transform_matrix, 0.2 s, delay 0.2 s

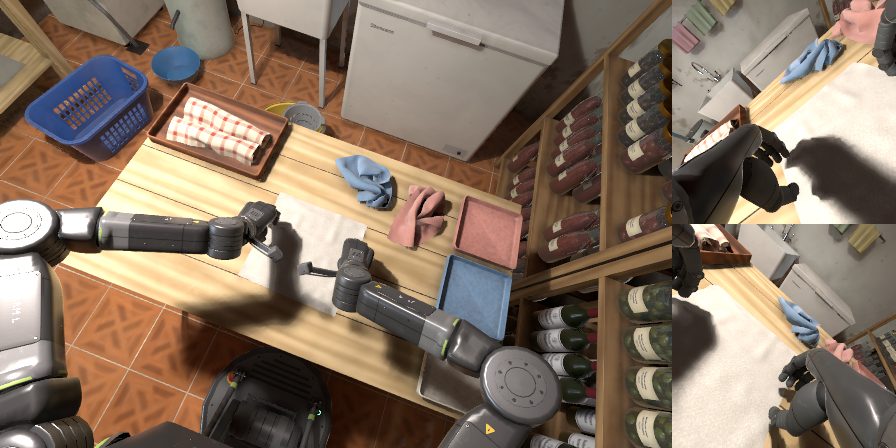R 504 -66 43, 2 0 -100, 100 9 2, 37, tips 15 21 124, 21 73 125, 4 73 125, -13 74 122, -28 76 109. L 509 159 43, 3 0 -100, -100 7 -3, 37, tips 15 -21 124, 21 -73 125, 4 -73 125, -13 -74 122, -28 -76 109. Base. Camera 251 -48 858, 39 5 -92, 34 -93 9
right matrix: -0.086 0.996 0.024 0.504 0.996 0.086 0.001 -0.066 -0.001 0.024 -1.000 0.043; gripper: 0.037; thumb: 0.015 0.021 0.124; index: 0.021 0.073 0.125; middle: 0.004 0.073 0.125; ring: -0.013 0.074 0.122; little: -0.028 0.076 0.109
left matrix: -0.068 -0.997 0.031 0.509 -0.998 0.068 0.001 0.159 -0.003 -0.031 -1.000 0.043; gripper: 0.037; thumb: 0.015 -0.021 0.124; index: 0.021 -0.073 0.125; middle: 0.004 -0.073 0.125; ring: -0.013 -0.074 0.122; little: -0.028 -0.076 0.109
base: 0.000 0.000 0.000

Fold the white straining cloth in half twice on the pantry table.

right matrix: -0.088 0.996 0.025 0.504 0.996 0.088 0.000 -0.066 -0.002 0.025 -1.000 0.038; thumb: 0.015 0.020 0.124
left matrix: -0.068 -0.997 0.031 0.509 -0.998 0.068 0.001 0.160 -0.003 -0.031 -1.000 0.038; gripper: 0.038
